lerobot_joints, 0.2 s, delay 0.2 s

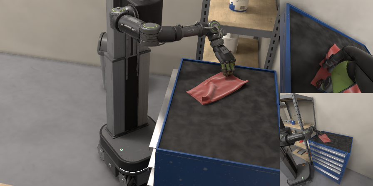R joints 95 2 87 83 -125 -80 82, 518 178 978, 7 0 -100, 100 5 7, 30, tips 16 27 113, 25 72 114, 6 74 114, -11 74 111, -28 75 99. Torso joints 771. Camera 1634 -1031 1976, -68 44 -58, 53 85 2
{"j1.pos": 95.2, "j2.pos": 2.1, "j3.pos": 87.0, "j4.pos": 82.7, "j5.pos": -125.2, "j6.pos": -80.2, "j7.pos": 81.9, "grip.pos": 36, "thumb_x.pos": 16.1, "thumb_y.pos": 26.5, "thumb_z.pos": 113.3, "index_x.pos": 24.7, "index_y.pos": 72.0, "index_z.pos": 113.8, "middle_x.pos": 6.2, "middle_y.pos": 73.6, "middle_z.pos": 114.4, "ring_x.pos": -11.2, "ring_y.pos": 74.0, "ring_z.pos": 111.4, "little_x.pos": -27.9, "little_y.pos": 75.2, "little_z.pos": 98.7, "t1.pos": 770.5}

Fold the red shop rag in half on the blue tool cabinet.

{"j1.pos": 95.4, "j2.pos": 2.1, "j3.pos": 86.1, "j4.pos": 82.7, "j5.pos": -126.7, "j6.pos": -79.4, "j7.pos": 82.6, "grip.pos": 36, "thumb_x.pos": 15.8, "thumb_y.pos": 26.1, "thumb_z.pos": 113.0, "index_x.pos": 24.5, "index_y.pos": 73.6, "index_z.pos": 113.8, "middle_x.pos": 6.2, "middle_y.pos": 73.7, "middle_z.pos": 114.5, "ring_x.pos": -11.2, "ring_y.pos": 74.0, "ring_z.pos": 111.4, "little_x.pos": -27.9, "little_y.pos": 75.5, "little_z.pos": 98.5, "t1.pos": 770.4}
